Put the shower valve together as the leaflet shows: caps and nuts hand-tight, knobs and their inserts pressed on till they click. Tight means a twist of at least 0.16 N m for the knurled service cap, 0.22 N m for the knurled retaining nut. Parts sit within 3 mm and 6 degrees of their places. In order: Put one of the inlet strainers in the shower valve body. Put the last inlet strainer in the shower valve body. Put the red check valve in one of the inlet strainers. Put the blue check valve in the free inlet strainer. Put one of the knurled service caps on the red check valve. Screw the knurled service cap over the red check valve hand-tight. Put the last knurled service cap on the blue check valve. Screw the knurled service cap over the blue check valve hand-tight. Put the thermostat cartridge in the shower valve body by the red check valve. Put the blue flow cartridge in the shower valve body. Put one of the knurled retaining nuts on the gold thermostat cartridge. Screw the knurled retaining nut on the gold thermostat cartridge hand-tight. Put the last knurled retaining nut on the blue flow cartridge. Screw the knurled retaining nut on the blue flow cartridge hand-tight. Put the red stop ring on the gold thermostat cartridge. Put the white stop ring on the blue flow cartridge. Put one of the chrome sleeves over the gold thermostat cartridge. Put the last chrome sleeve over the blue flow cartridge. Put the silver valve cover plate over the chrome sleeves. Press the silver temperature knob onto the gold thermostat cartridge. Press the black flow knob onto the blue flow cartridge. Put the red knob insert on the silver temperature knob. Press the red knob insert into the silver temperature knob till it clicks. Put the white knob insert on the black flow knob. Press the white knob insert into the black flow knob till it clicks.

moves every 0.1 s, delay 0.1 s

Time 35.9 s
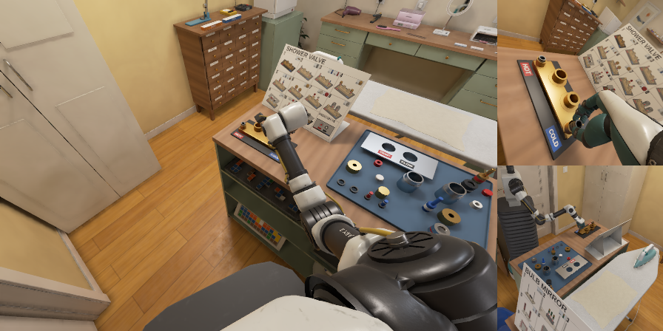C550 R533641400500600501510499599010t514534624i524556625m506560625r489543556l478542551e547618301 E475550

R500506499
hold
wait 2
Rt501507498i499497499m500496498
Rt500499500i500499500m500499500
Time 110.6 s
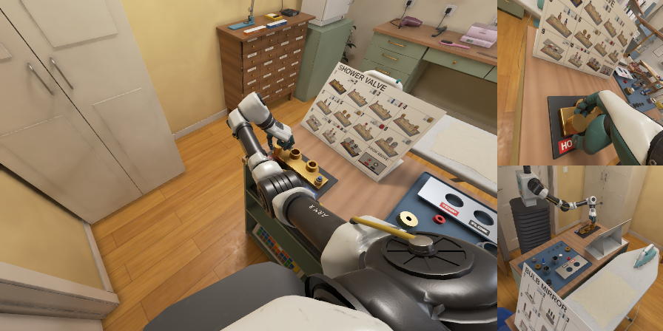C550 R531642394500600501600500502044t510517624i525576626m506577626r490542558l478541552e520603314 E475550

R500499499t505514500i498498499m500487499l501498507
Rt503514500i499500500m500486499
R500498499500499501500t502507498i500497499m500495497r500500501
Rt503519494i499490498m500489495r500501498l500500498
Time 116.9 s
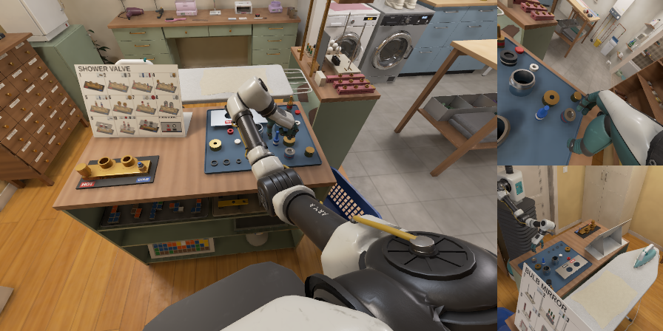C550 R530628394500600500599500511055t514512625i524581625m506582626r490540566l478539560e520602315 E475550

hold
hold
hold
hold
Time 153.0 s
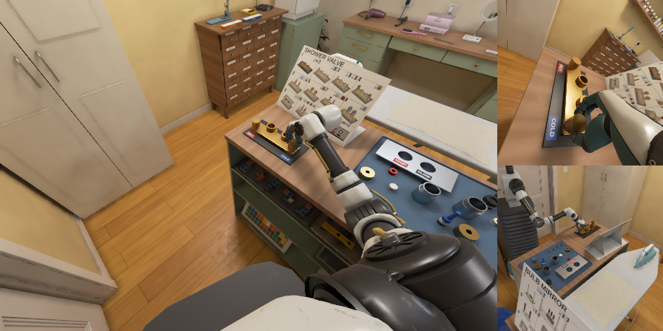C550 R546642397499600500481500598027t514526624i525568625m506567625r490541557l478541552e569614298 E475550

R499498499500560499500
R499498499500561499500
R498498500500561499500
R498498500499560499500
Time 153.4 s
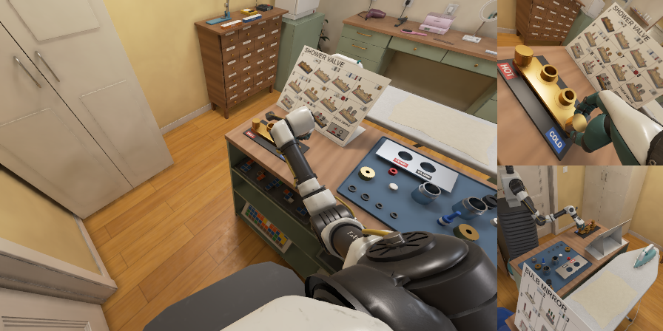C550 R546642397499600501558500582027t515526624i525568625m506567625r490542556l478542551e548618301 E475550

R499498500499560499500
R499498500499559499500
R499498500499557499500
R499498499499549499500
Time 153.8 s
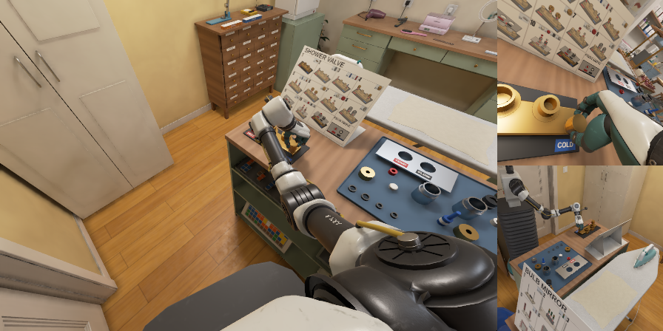C550 R546642397499600501600501508027t513525624i525567625m506567625r490542556l478542551e532607314 E475550

R499498499500540499500t507530489m500487495r500501499
R499498500500535500500
R499497499499528500500
R499497499499516500500
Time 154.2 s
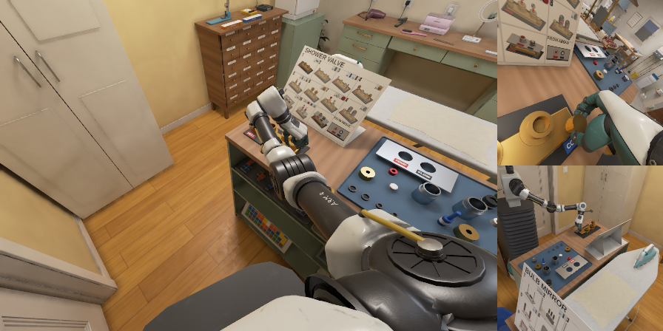C550 R546642397500600501595500468027t514526624i525567625m506567625r490543556l478542551e526592325 E475550

hold
R500497499500501500500
hold
Rt506525492i497487496m500489496
Rt502510498i499495499m500496499
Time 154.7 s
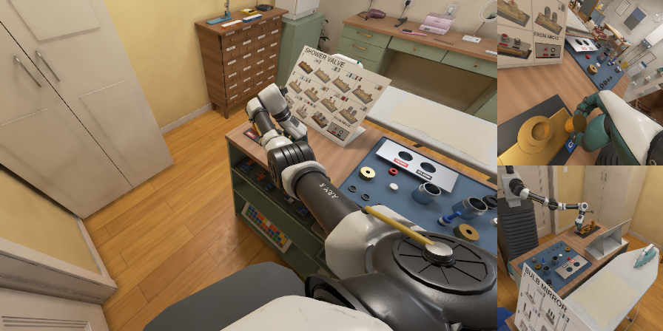C550 R546642397500600501593500463027t514526624i525568625m506567625r490543555l478542551e525589326 E475550

R500498500500499500500t500499500i500501500m500501500
R500498500500498500500t500497500i500503500m500503500
R499498499500496500500t500496500i500505500m500505500
R499498499499487500500t501491500i500510500m500510500r500499502l500500502
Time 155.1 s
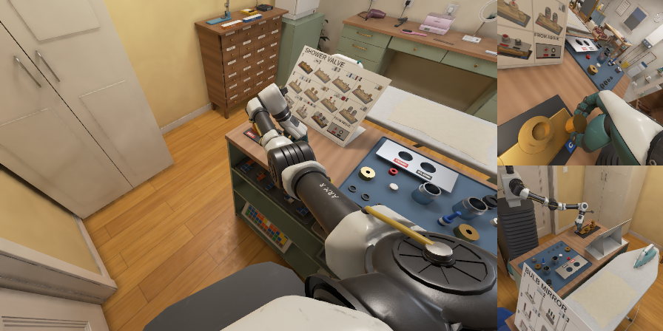C550 R546642397500600501594500465033t514522624i524571625m506571625r490543555l478542551e526590325 E475550

R499498498499476500500i500506500m500509500r500498506l501498505
R499498497500467499500t501496500m500504500r500499504l501497505
R499498497500460499500i499500500r500499507l501498505
R499498498500452500500l500500503
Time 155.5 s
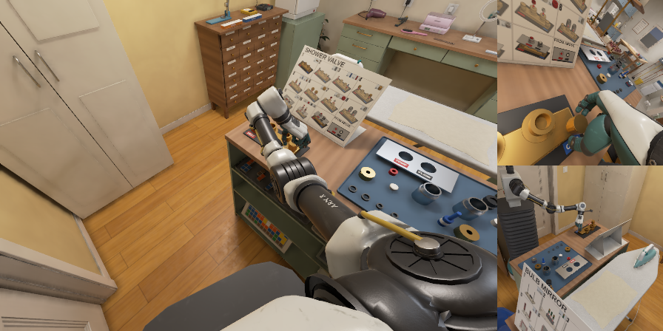C550 R546642397500600501600500497047t515516624i524577625m506578625r490541560l479540556e530604315 E475550

R500497499500448500500r500499505l500500502
R500498498500445500500r500500502l500500502
R500498498501445500500r500500501
R500498498501445500500
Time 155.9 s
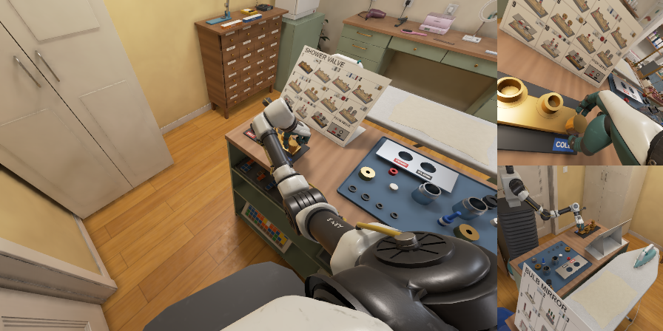C550 R546642397500600500572500570046t515516624i524577625m506578625r490540566l479540559e543616303 E475550

R500498499500445500500l500499501
R500498499500445500500
R499498499500445500500
R499498499500445501500
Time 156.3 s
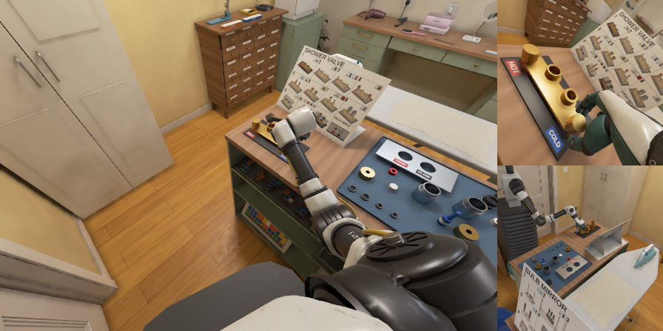C550 R546642397501600500505500600046t515516624i524577625m506578625r490540566l478539560e562617297 E475550

R500497500500446501500
R500497500500448501500
R500497500500450501500
R500497500499451501500
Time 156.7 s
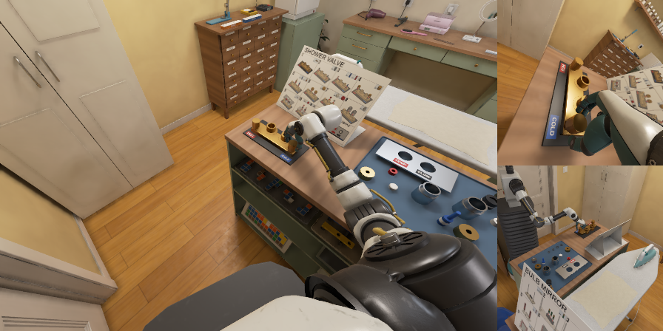C550 R546642397502600501445500584046t515516624i524577625m506578625r490540566l478539560e575608301 E475550

R500497500499450501500
R500497500499451501500
R499497499500455501500t500506500i500494500m500494500
R498497498500470501500t500512500i500488500m500488500
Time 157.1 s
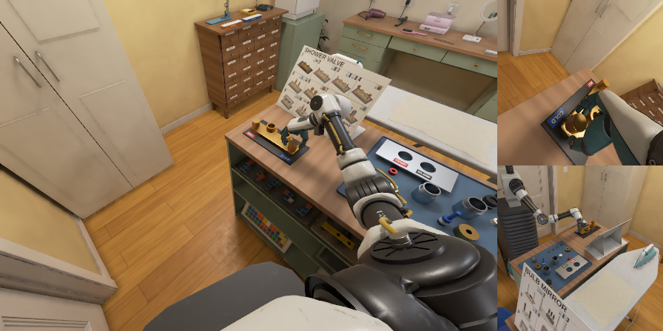C550 R546642397501600500405501532046t515516624i524577625m506577625r490540566l478539560e568598315 E475550

R498497498500485501500t500512500i500488500m500488500
Rt500501500i500499500m500499500
R500498498500499500500t501508498i499497499m500499499r500500499l501501499
R500498498500499499500t502520494i499491497m500493496r500500497l501500497
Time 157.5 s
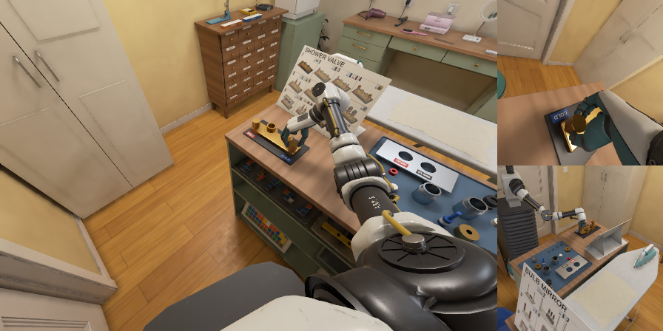C550 R546642397500600500401500512032t515523625i524570626m506569626r490540566l478539560e565596318 E475550

R500498498500502500500t503530489i498485495m500486494
R500498499500517500500t502528490r500500497l501500497
R500498498500534500500t502529490i498483495m500485495r500500497l501500497
R499497498501545500500
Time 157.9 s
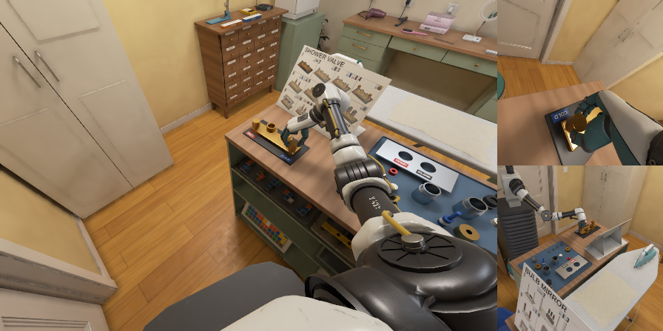C550 R546642397500600500403500526028t515526624i524569625m506568624r490540562l479539556e570600312 E475550

R499497498501548500500r500500497l500500498
R499498499500549500500r500500497l500500498
R499498499500550500500
R499498499501551500500t505529489r500501498l500501498
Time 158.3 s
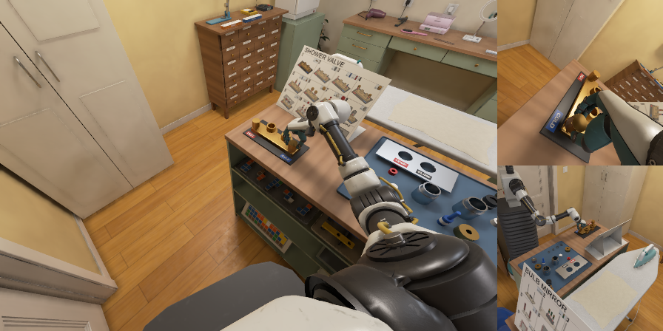C550 R546642397501600500438500579027t514526624i525568625m507568625r491540559l479539554e575608301 E475550

R499498499501553500500
R499498499500555500500
R499498500500557500500r499501499l500501499
R499498500500557500500
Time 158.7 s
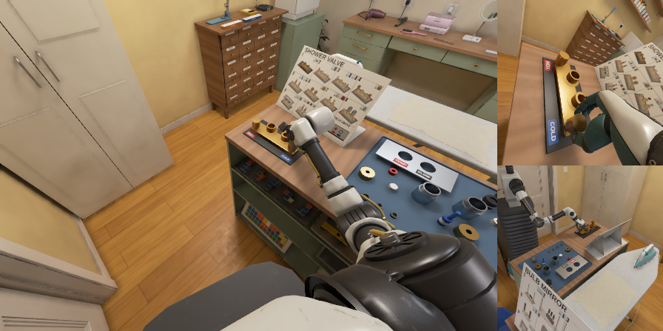C550 R546642397500600500505500600027t514526624i525568625m507568625r491541557l479540552e560617297 E475550

R499498500500557500500
R499498499499555499500t506530489r500501499l500501499
R499498499499552499500
R499498499499548499500
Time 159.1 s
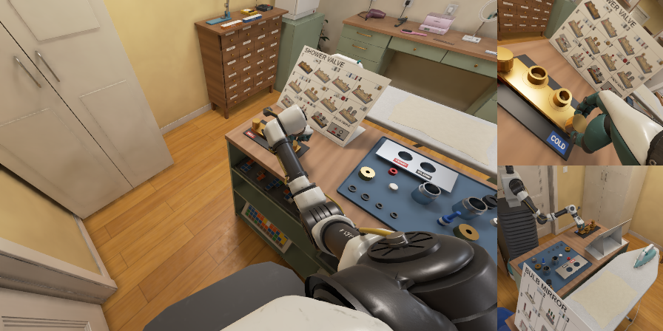C550 R546642397500600501578500563027t514525624i524567625m506567625r490542556l478542551e541616304 E475550

R499498498500544500500
R499498498500538500500
R500498498499530500500
R500497497499523500500
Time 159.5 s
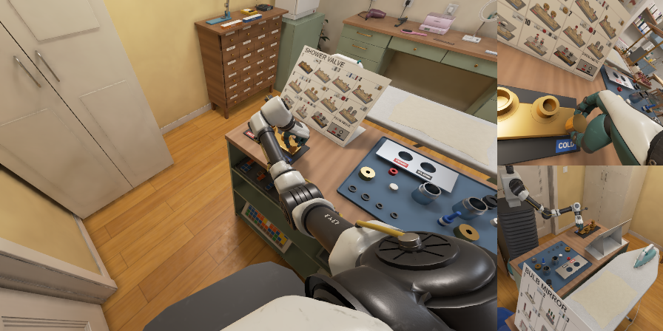C550 R546642397500600502598500520027t512525624i525567625m507568625r490542556l478542551e532607313 E475550

R499497497499513500500t510530489r500501500
hold
hold
Rt511528491i497486496
